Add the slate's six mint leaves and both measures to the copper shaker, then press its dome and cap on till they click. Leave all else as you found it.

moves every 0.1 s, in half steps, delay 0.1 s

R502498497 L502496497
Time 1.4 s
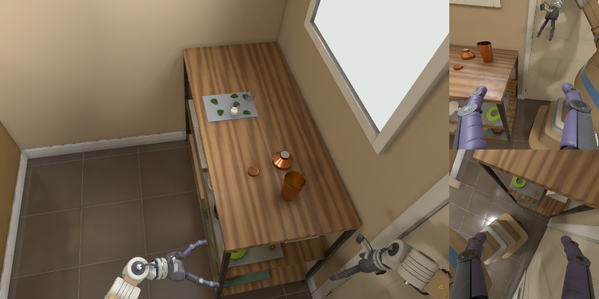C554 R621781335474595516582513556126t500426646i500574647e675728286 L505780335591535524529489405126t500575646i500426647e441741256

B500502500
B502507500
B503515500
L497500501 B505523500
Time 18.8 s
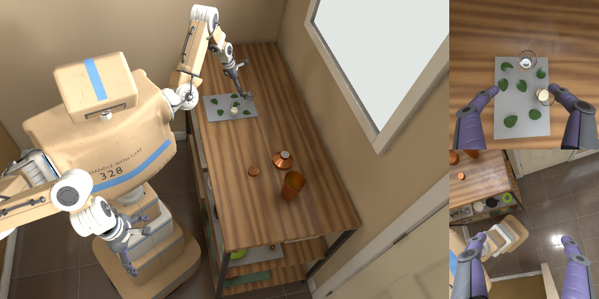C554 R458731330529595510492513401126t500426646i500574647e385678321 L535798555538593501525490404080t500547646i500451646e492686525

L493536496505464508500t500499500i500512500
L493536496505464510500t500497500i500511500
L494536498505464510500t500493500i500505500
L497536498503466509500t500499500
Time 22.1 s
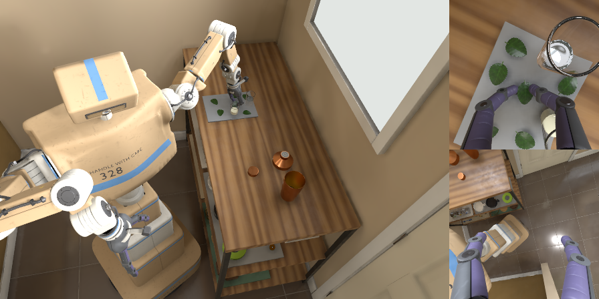C554 R458731330529595510492513401126t500426646i500574647e385678321 L535823556518597515564500423016t500515646i500483647e508702527

Lt500495500i500505500
Lt500495500i500505500
Lt500495500i500505500
Lt500501500i500505500
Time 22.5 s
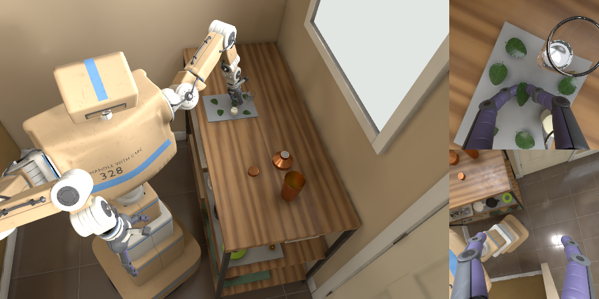C554 R458731330529595510492513401126t500426646i500574647e385678321 L535823556518597515564500423005t500509646i500488647e508702527

Lt500499500i500503499
Lt500495498i500508496
Lt500493497
Lt500493497i500509496
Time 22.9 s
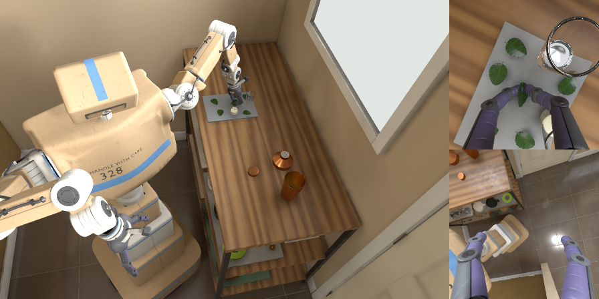C554 R458731330529595510492513401126t500426646i500574647e385678321 L535823555518597515564500423000t500508646i500491646e508702527

Lt500492497i500509496
Lt500492497i500510496
Lt500492496i500512495
Lt500491496i500513494
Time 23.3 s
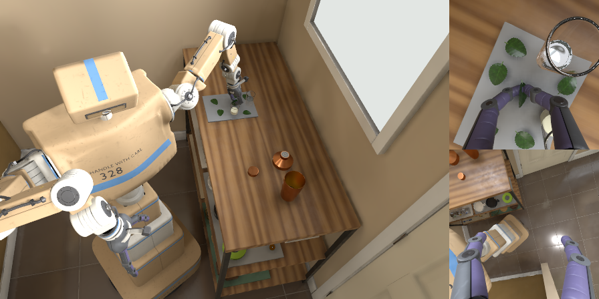C554 R458731330529595510492513401126t500426646i500574647e385678321 L535823555518597515564500423000t500506645i500492646e508702527

hold
L497494501
L498468499500498500500
L501436496497496501500
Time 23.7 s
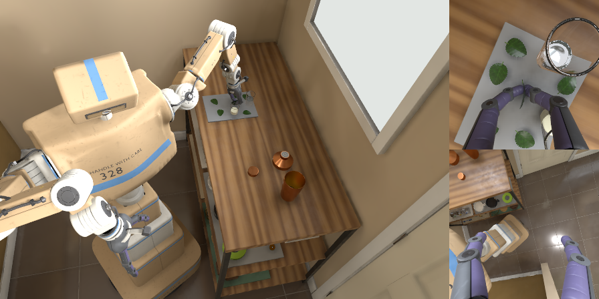C554 R458731330529595510492513401126t500426646i500574647e385678321 L535822555518597515564500423000t500505645i500493645e508702527

L503410485493492503500t500494497i500507497e474430478
L507396474490488505500t500493497i500509497e474426471
L515394459488486507500t500492496i500510496e480424461
L522400448488486507500t500491496i500512495
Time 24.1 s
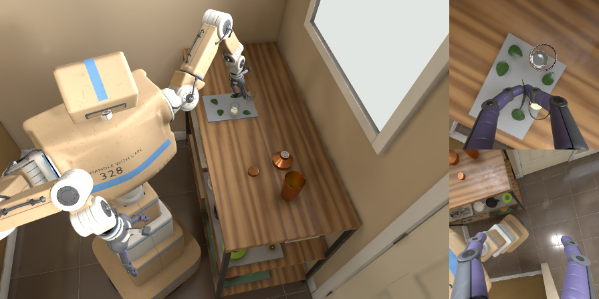C554 R457731330529595510492513401126t500426646i500574647e385678321 L536803552515598512569498428000t500505645i500493645e503688522

L528410435488486507500
L531422423488488507500
L533432412488488507500
L537442407487486506500
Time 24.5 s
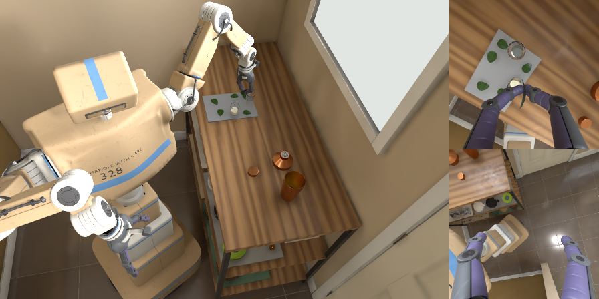C554 R458731330528595510492513401126t500426646i500574647e385678321 L543786537510599506576497435000t500505645i500493645e502675512

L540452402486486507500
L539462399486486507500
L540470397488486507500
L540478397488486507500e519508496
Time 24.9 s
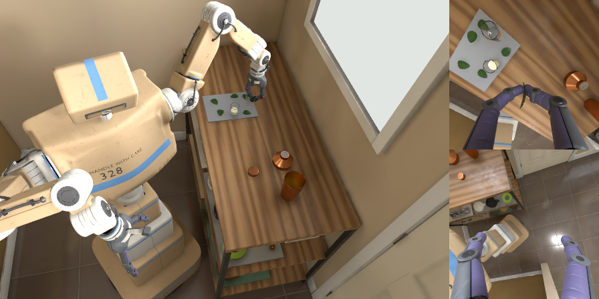C554 R458731330529595510492513401126t500426646i500574647e385677321 L552777516505600499582495443000t500505645i500493645e504670504

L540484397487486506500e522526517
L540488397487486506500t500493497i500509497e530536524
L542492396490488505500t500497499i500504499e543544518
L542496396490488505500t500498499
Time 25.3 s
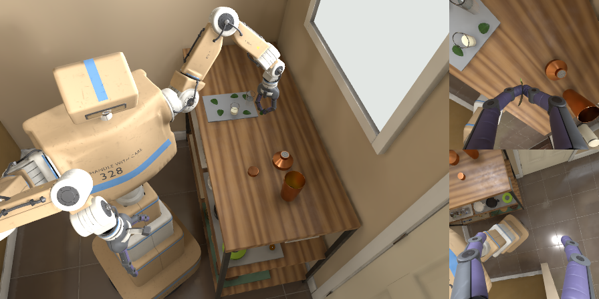C554 R458731330529595510492513401126t500426646i500574647e385678321 L561774495500600491588495452000t500502644i500494646e508673505

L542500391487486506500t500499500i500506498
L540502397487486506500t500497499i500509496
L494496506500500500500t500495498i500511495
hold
